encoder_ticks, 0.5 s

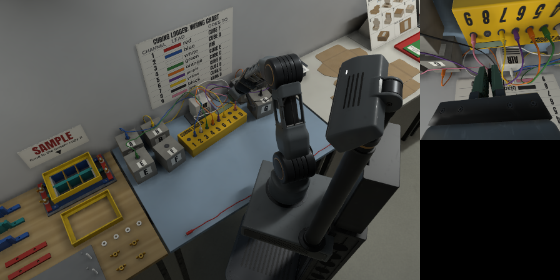R joints 54 27 113 45 19 -69, 393 -377 182, 45 -21 -87, 41 91 -1, 10. Torso joints 549. Base. Camera 79 667 1242, 24 -57 -78, -94 -34 -4
2658,2350,3331,2560,2268,1259,10,549,0,0,2048

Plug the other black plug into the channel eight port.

2660,2448,3336,2852,2212,953,0,549,0,0,2048
